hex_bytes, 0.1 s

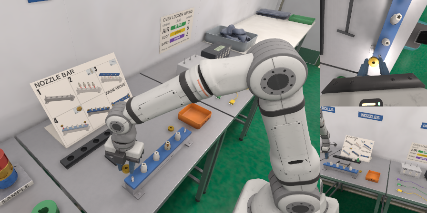R -87 599 431, 0 100 0, 96 0 -26, 29. Base. Camera 716, 3 61 79, 100 -4 0

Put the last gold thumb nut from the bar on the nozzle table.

823734881800800800D70800800800
